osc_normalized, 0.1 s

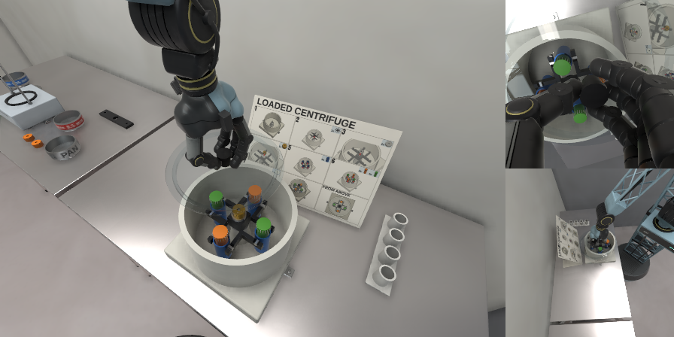R 481 -281 282, 8 -12 -99, 50 -85 15, 21, tips 0 -20 176, 30 8 176, 0 25 180, -30 9 176. Camera 111 -277 640, 66 -13 -74, -18 -98 1

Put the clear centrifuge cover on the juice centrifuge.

[-0.123, -0.025, -0.022, 0.000, 0.000, 0.000, 0.92, 0.000, 0.000, 0.000, 0.000, 0.000, 0.000, 0.000, 0.000, 0.000, 0.000, 0.000, 0.000]
